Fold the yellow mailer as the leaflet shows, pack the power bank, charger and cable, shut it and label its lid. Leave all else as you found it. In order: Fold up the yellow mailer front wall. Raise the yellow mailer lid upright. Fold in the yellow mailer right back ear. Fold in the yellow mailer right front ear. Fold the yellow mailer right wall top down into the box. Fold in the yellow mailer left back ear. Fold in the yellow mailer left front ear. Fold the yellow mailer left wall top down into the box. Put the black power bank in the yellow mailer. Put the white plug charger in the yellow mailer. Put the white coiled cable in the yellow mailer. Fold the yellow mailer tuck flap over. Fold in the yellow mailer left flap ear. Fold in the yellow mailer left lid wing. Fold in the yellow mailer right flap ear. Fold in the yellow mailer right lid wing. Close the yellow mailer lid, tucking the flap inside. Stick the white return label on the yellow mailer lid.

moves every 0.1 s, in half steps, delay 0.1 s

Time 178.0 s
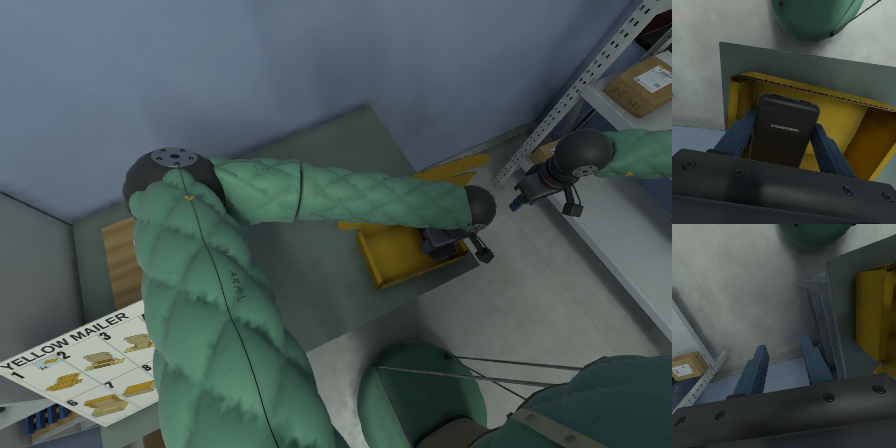C567 R611679338501600499406501465040e732598311 L560689315500600500406500466068e446586294

L496534503
L497542501
L498546499
L498544499
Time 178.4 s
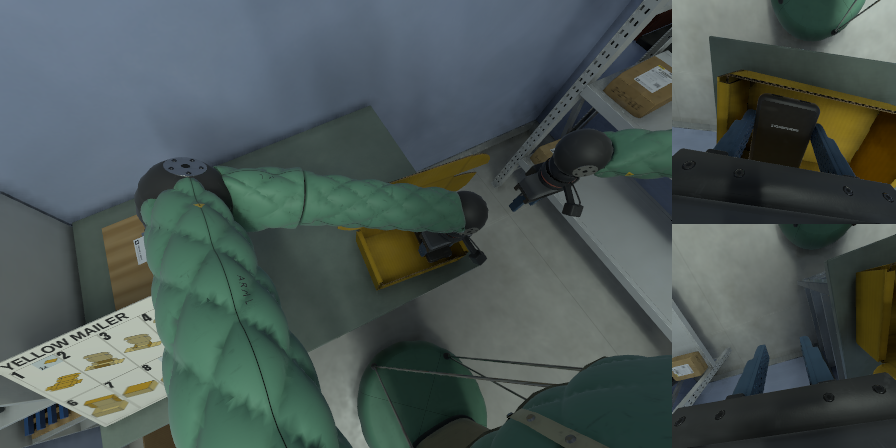C567 R611679338501600499406500465040e732598311 L560697316500600499406500466068e447591293

L499544497
L500538496
L500530496
L499520497
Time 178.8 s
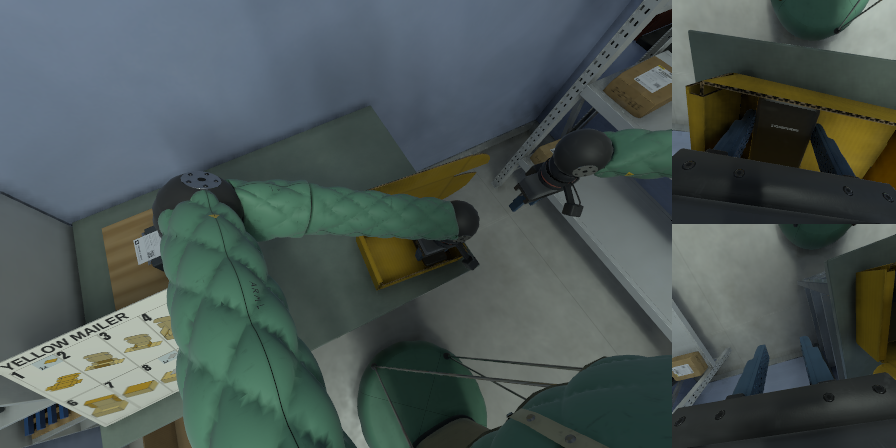C567 R611679338501600499406501465040e732598311 L560707316500600499406500466068e449597292

L499514497
L497506496
L497502496500500500514
L499500497500500500507
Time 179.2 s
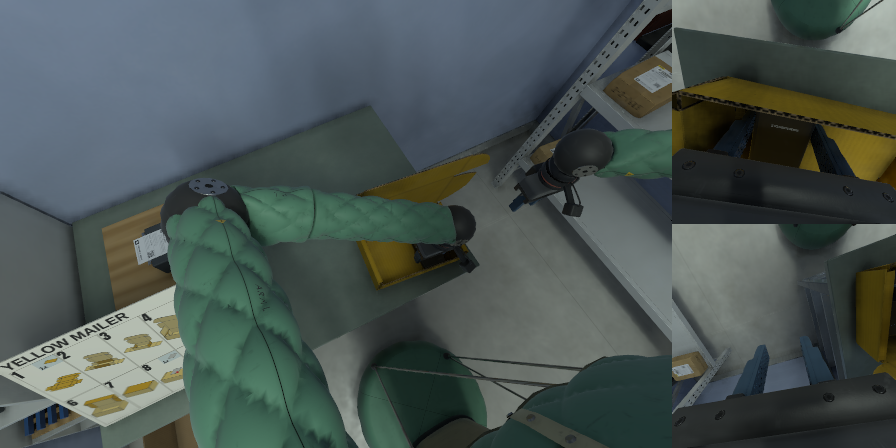C567 R611679338501600499406501465040e732598311 L560711316500600500406500466068e450599291

hold
hold
hold
hold
hold
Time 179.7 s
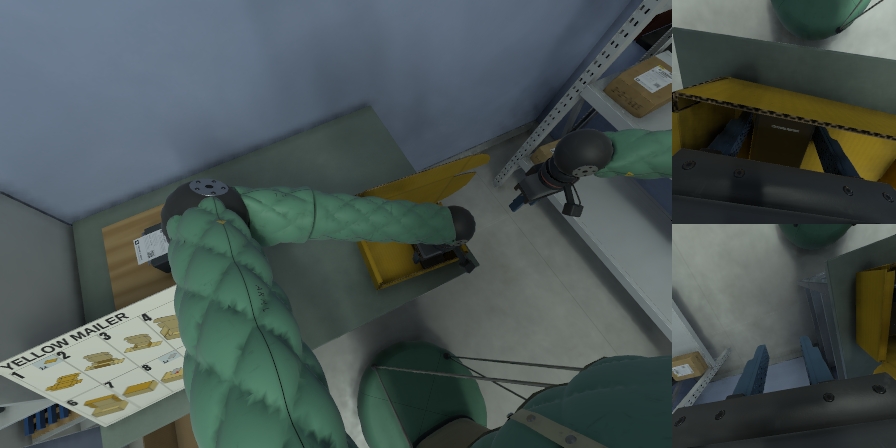C567 R611679338501600499406501465040e732598311 L560712316500600499406500466075e450599291

hold
L499484497
L497472496e499480506
L496456494
L496446489500500500497
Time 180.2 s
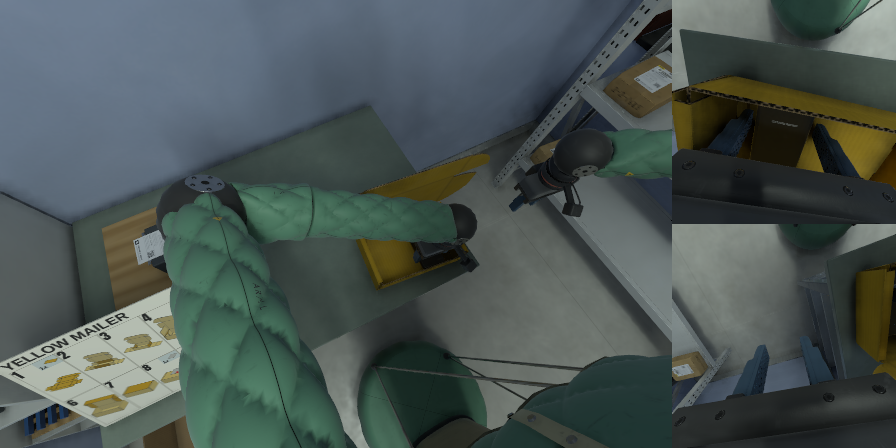C567 R611679338501600499406500465040e732597311 L560708315500600500406500466075e450597292

L495440488500500500507
L489434486500500500506
L479440480500490500500
L468452475500480500500
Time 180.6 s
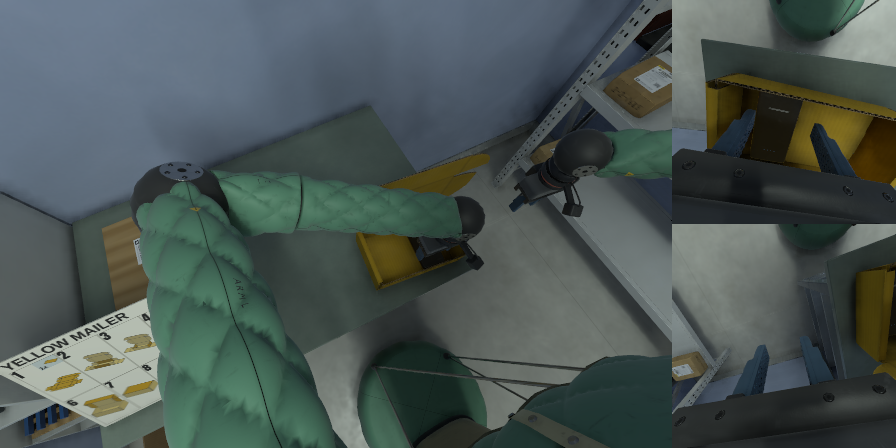C567 R611679338501600499406500465040e732597311 L558695313500600500406500465069e446590292

L458468472500472500500
L450476470500466500496
L445482468500464500500
L443486467500464500500
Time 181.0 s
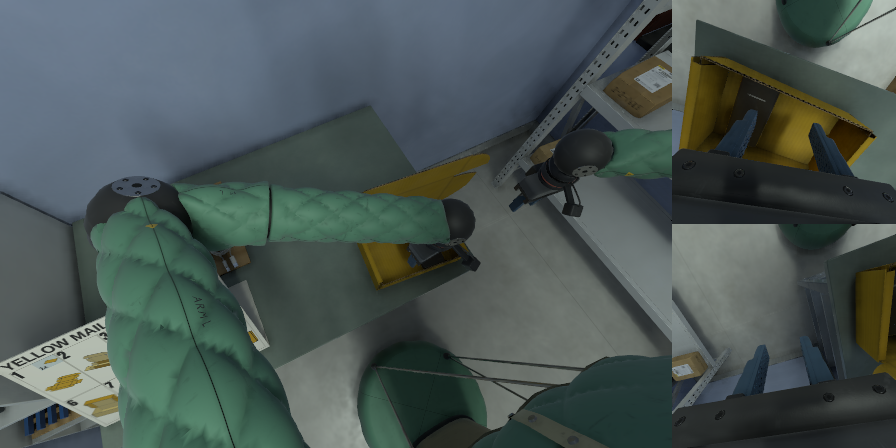C567 R611679338501600499406500465040e732597311 L549689307500600500416500445065e435588285

L440488468500464500500
L440490468500464500497e447498449
L437492466500464500507
L437494464500464500500
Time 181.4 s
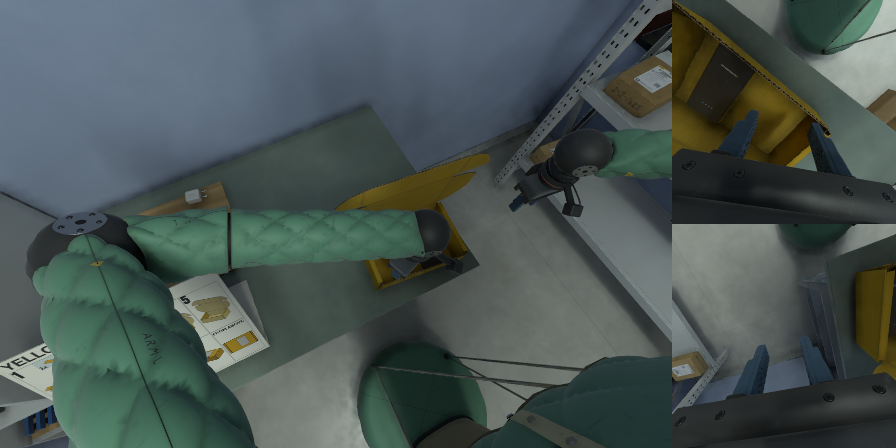C567 R611679338501600499406500465040e732597311 L536687301500600500434500425062e423588273

L435492465500464500500
L431492468500464500497
L425492471500466500500
L418490472500468500497
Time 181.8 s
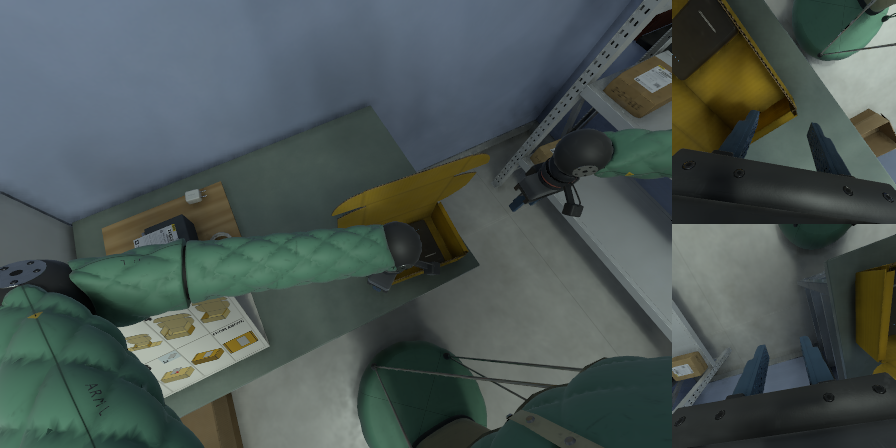C567 R611679338501600499406500465040e732597311 L521686294501600500457501410059e411588257

L414490475500470500500e450476421
L408494478500470500500
L404494481500470500500
L403494483499470502500
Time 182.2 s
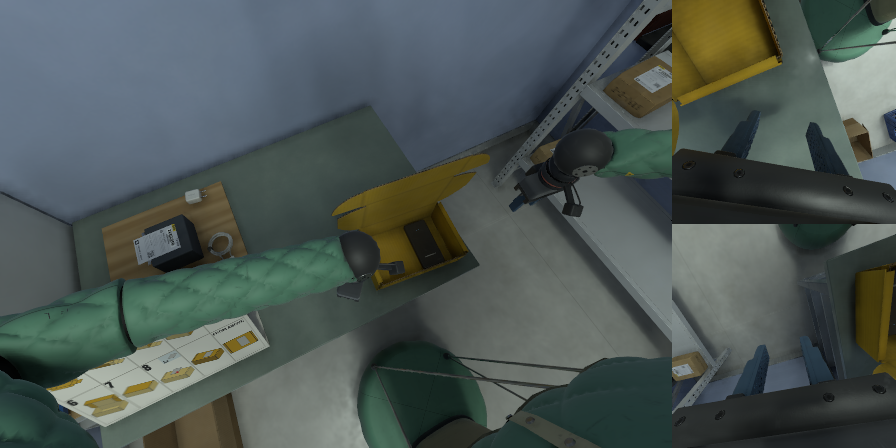C567 R611679338501600499406500465040e732597311 L502684289501600501478501402058e399584238

L408492487499472502500
R501498498 L410494497500472500503e472470432
L420494520500476500500
L433496545500482500500
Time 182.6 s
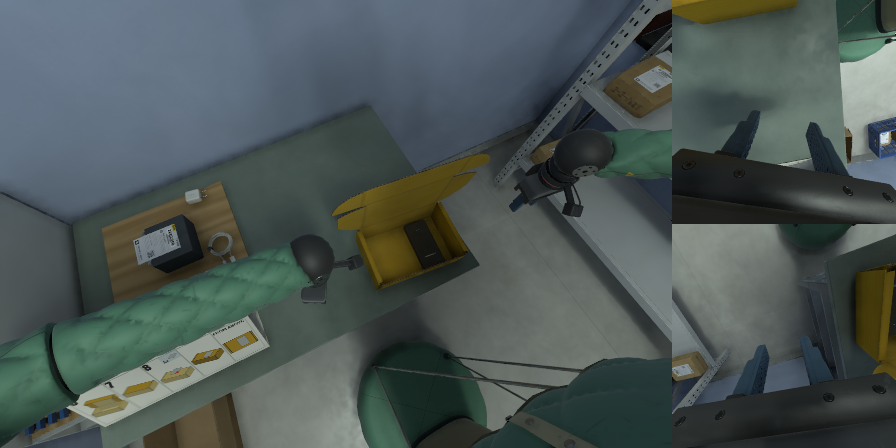C567 R611679338501600499406500465040e732597311 L483683288500600500500500400058e391578220

L439496563500484500496
L441496569502484501500
L442496571502486501500e504490524
L442498571500486500500
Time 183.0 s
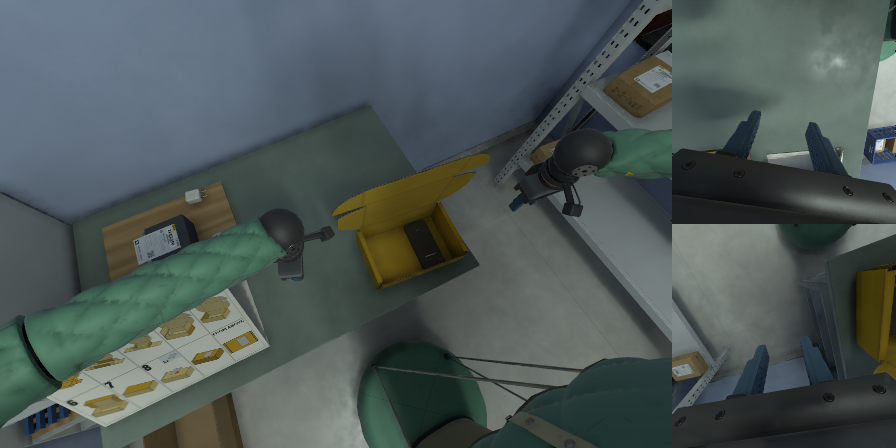C567 R611679338501600499406500465040e732597311 L469683302500600500512500401057e390575218

R500496496 L443498574500486500500
L440500579502486501500
L439500577502488501500e513498540
L438498574500486500500
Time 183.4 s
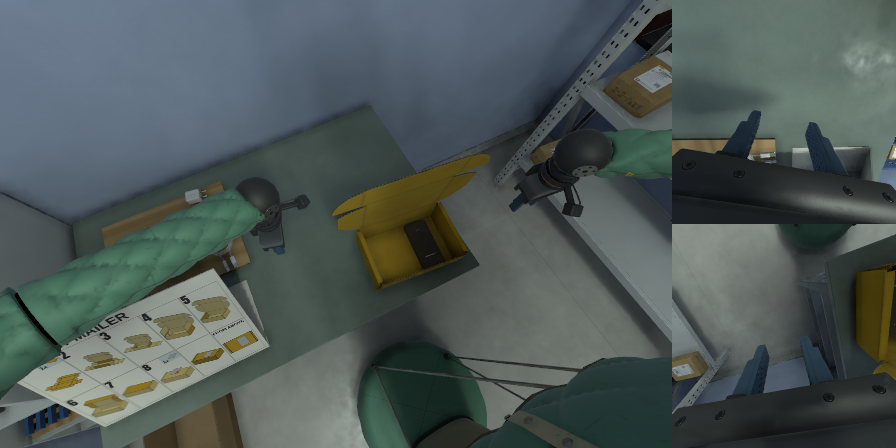C567 R611679338501600499406501465040e732597311 L457684318500600500522500402057e391574223

L434498572502486501500
L435502563502488501500
L425500556e510502530
L418502548500496500500
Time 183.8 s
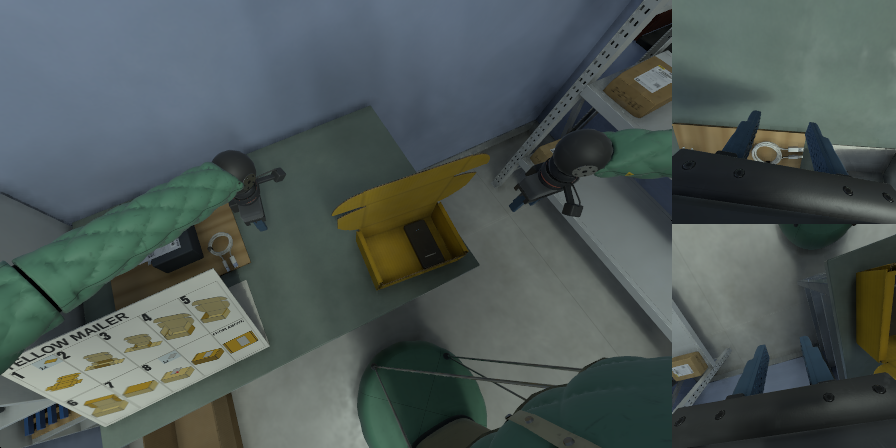C567 R611679338501600499406501465040e732596311 L442684334500600500531500405057e393574229

L414506542
L413508539502498501500
L410512536e512508524
L410512533
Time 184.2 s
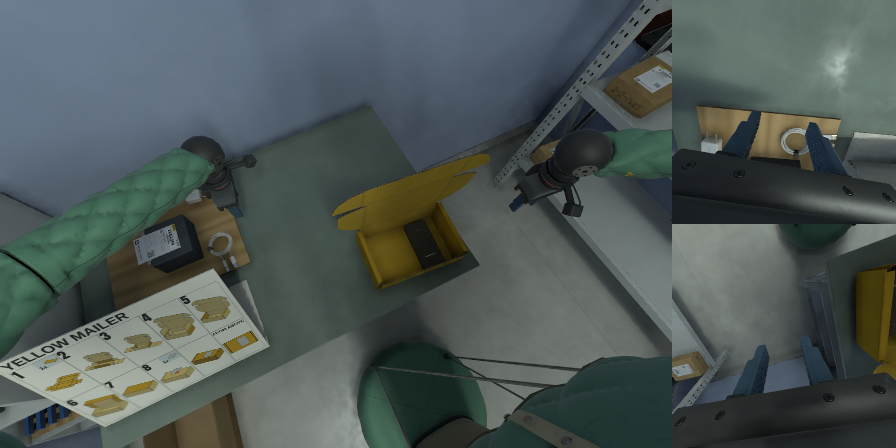C567 R611679338501600499406501465040e733597311 L424686343500600500532500405057e394574232

L410510531502498501500
L410512533
L407510534
L410508533e523518543
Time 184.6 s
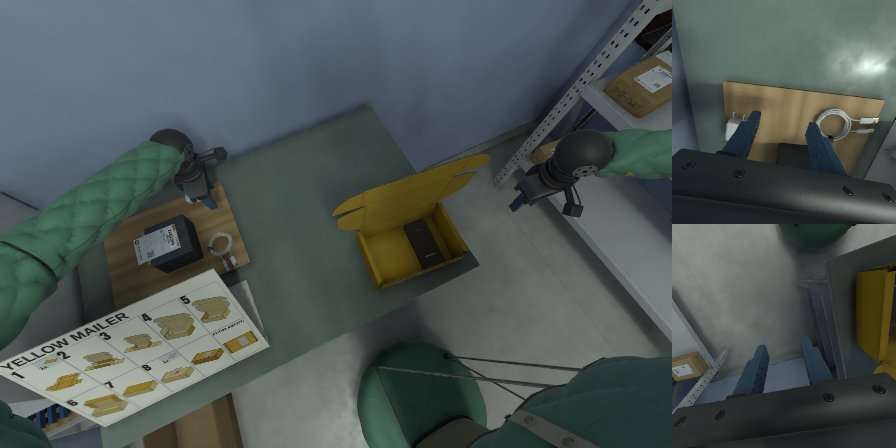C567 R611679338501600499406501465040e733596311 L404689351501600500533500406057e396576236

L413508530500498500500
L423506528
L438506520
L457504514
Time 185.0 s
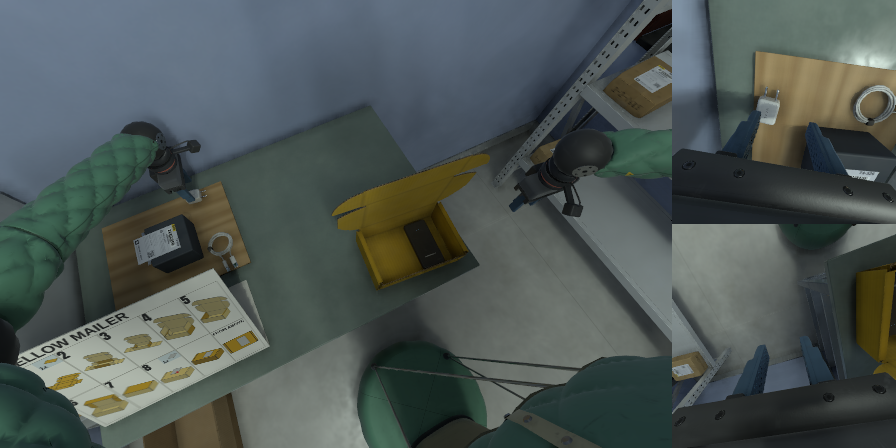C567 R611679338501600499406501465040e733596311 L387691357501600500534500406057e400580243

L475500505501498503500
hold
hold
hold
